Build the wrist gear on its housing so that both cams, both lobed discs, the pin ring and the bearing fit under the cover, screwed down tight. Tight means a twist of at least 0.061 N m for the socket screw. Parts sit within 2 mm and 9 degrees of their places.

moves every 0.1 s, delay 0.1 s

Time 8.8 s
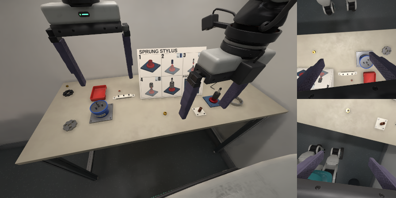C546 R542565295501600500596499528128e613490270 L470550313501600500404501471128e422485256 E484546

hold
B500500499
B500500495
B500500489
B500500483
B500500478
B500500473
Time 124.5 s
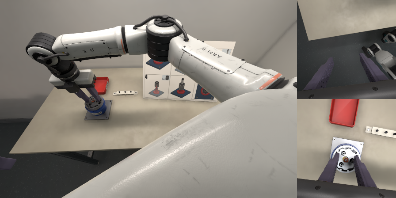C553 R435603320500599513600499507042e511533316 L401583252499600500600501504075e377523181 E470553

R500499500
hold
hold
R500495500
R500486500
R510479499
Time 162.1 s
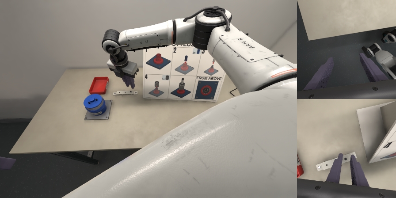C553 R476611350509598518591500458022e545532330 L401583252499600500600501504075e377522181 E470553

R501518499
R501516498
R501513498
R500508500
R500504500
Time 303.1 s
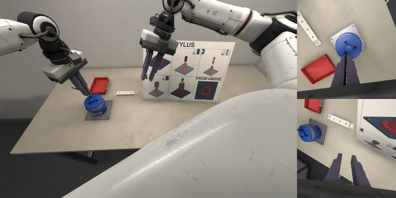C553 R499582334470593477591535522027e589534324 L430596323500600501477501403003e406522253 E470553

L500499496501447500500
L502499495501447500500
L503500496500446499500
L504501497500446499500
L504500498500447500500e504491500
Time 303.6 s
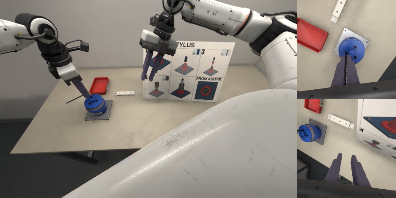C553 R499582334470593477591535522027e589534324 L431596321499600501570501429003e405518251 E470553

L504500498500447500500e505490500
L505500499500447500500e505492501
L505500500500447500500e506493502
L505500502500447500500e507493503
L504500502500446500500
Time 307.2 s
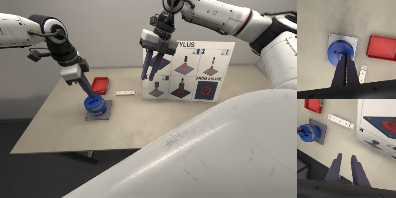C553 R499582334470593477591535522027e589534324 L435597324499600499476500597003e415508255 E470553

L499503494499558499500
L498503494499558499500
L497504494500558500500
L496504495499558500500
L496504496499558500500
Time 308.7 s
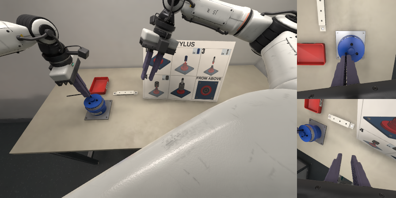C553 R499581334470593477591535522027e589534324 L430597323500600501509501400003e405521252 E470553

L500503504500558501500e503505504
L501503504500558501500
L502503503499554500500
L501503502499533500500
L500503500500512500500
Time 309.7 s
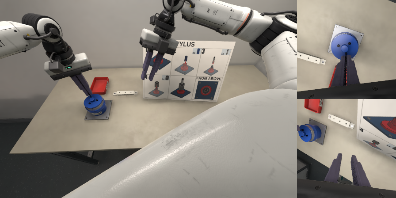C553 R499581334470593477591535522027e589534324 L431597325501600501413501451003e407524254 E470553

L501503500499530500500
L500503500500519501500
hold
L499502499
hold
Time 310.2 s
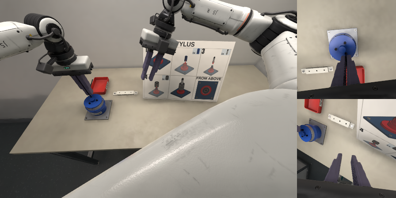C553 R499581334470593477591535522027e589534324 L432597326501600501401501489004e407525255 E470553

hold
hold
L500502499499506500500
L500502499499512500500
L500502499499514500500
L500502499500513500500
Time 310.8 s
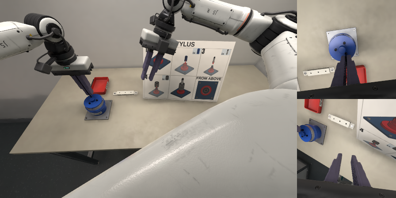C553 R499581334470593477591535522027e589534324 L432597326501600501400501497004e407525255 E470553

L500502499500508500500
hold
hold
L499501499499499501490
L499500499499498501500
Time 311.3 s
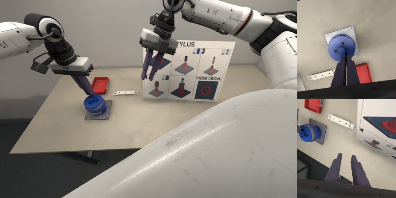C553 R499581334470593477591535522027e589534324 L433597326501600501400501509004e407525255 E470553

L499498499500498500500
L499496500500494500500
L497495499500475500500
L495494499500454500500
L495497498500446500500e499492498
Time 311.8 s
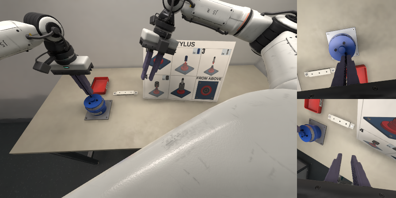C554 R499581334470593477591535522027e589534324 L432596325501600500401501489003e407525254 E470553

L495499498500445500500e499492498
L496500497500444500500e498494497
L497500496500444500500
L499500495500444499500
L500500495501444499500
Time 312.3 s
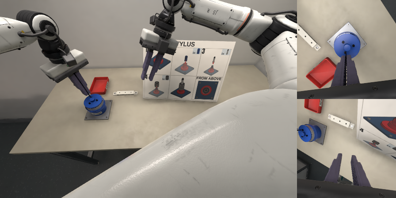C553 R499581334470593477591535522027e589534324 L430595324500600501460501408003e406521253 E470553

L500500495500445500500
L501501495500445500500
L502501495500444500500e500491498
L503501496500444500500
L504500497500444500500
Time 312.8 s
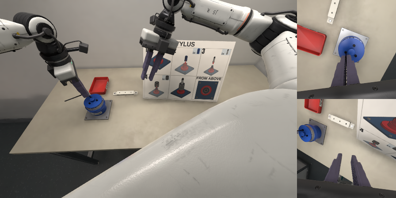C554 R499581334470593477591535522027e589534324 L430595321499600501561501421003e405518251 E470553

L505500498500444500500
L505499500501445500500
L504499501501449500500
L503500500500468500500
L501500500500488500500
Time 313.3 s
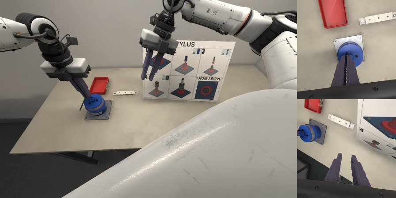C553 R499581334470593477591535522027e589534324 L433595320499600500599501512003e406514251 E470553

L500499500500498500500
hold
hold
hold
L500503500
L501505501
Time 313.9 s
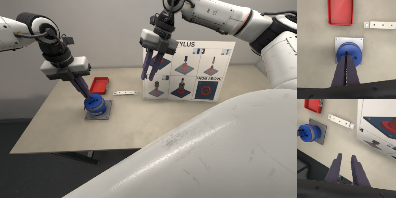C553 R499581334470593477591535522027e589534324 L433595320499600500598501522003e407514251 E470553

L501505501
hold
L499504500
hold
L498504499
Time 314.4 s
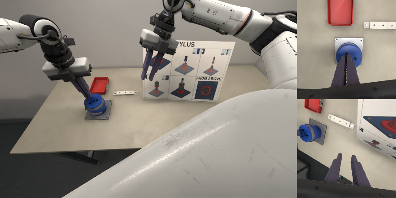C553 R499581334470593477591535522027e589534324 L433596321499600500598501522003e407515252 E470553

L499504498e500498499
hold
L500504498
L501504498499501500500
L501504499499502500500
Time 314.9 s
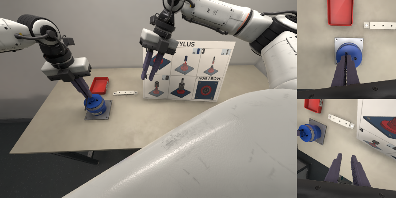C553 R499581334470593477591535522027e589534324 L433596321499600501598501522003e407514251 E470553

L500504500498504500500
L499504500499506500500
L498504499499511500500
L498503499500515500500
L498503499500511500500
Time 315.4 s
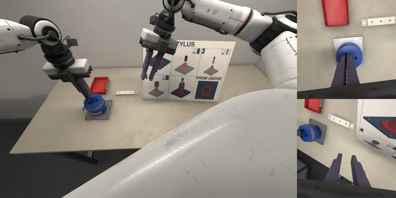C553 R499581334470593477591535522027e589534324 L433597321499600500600501508003e407515252 E470553

hold
hold
L498503499499511500507
L498503499499521500500
L497502500499525500500
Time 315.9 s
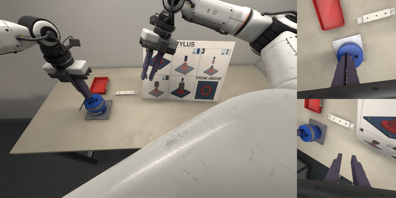C553 R499581334470593477591535522027e589534324 L433597321499600501600501491003e406515251 E470553

L497502500499524500500
L498502500500516500500
L498502500500507501507
hold
L499502500500501500500
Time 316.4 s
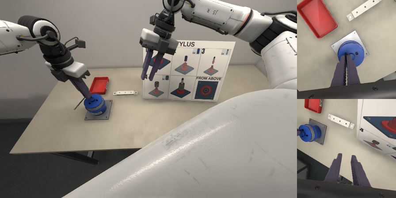C553 R499581334470593477591535522027e589534324 L432597321499600500593501464005e406517252 E470553

hold
hold
L498502500500506500500
L498502501500512500500
L498502501500515500507
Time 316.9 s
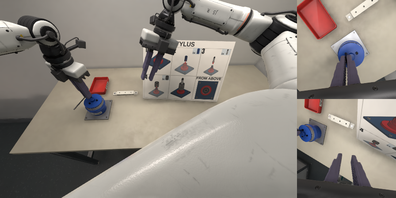C553 R499581334470593477591535522027e589534324 L432597321499600501591501459005e406517251 E470553

L497502501500514500500
L498502500500509500500
L498502500
L498502500500502500507
hold
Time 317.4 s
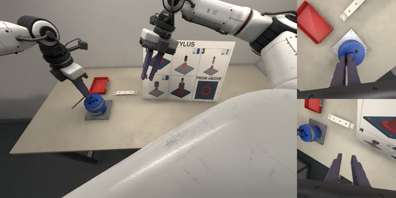C553 R499581334470593477591535522027e589534324 L432597321499600501584501446006e405518251 E470553

hold
hold
L499501500499487500490
L500499499499475500500
L500491499500481500500
L501481499501496500500e501486496
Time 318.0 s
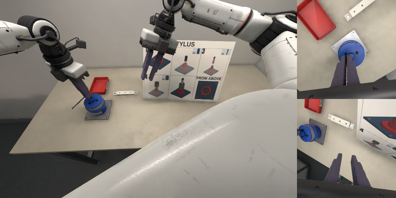C553 R499581334470593477591535522027e589534324 L432597321499600500591501458004e406517252 E470553

L505476498503512497500
L510478498505524494500
L512487497508533491500
L513496495510539491500
L514500495513541491500
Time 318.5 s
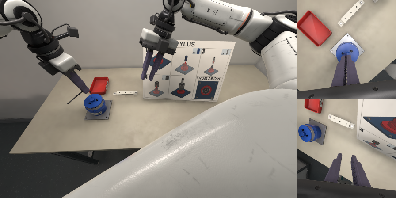C553 R499581334470593477591535522027e589534324 L435587320506600506584498445003e401514246 E470553

L515499495515540492500
L514498495517540494500
R499500500 L514498495518540495500
R492499499500499502500 L514498496520539496500e484518482
R482497497499497504500 L515498496522538497500e485518481
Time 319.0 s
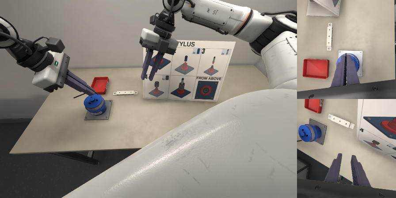C553 R499581334470593477591535522027e589534324 L443586317532593521515517403003e389523236 E470553

R469494493497495507500 L515498495524536498500e486521480
R456492490497493511500 L513498495526535498500e488522481
R446490491497491514500e471505510 L512497496526533499500e489523482
R441489492496491515500e465505509 L511497496525529501500
R442491494497492515500 L509498496521522501500
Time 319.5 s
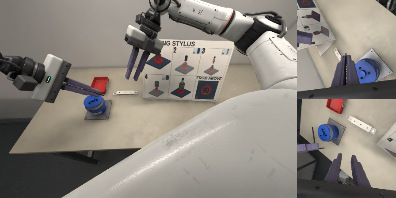C554 R483578330460587471583548528027e578535328 L450585315551580532460555426003e383534226 E470553

R447493495498493514500 L506499497515515501500
R459494496498495511500 L504499498509509501500
R472496497499497508500 L502499499506505500500
R483497497500498506500 L501500499503503500500
R490499498500499504500
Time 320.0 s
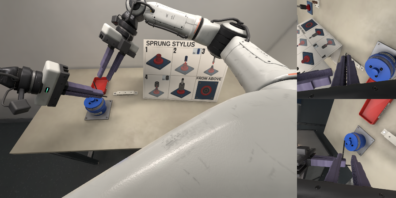C554 R454574327445573459564568535027e561540331 L454584313561570537441571463003e381541221 E470553

hold
R499500500
hold
hold
R496506496
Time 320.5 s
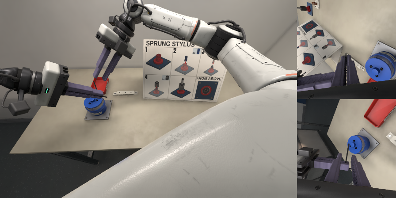C553 R452574326443571459561570536027e560541331 L454584313561570537440571464003e381541221 E470553

R491512492
R489515490
R489515490
R491512493
R494509496
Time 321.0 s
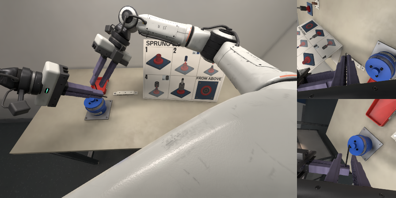C553 R447579322443571459561570536027e557544331 L454584313561570537440571464003e381541221 E470553

hold
R499501500
hold
hold
R500500500500500500474
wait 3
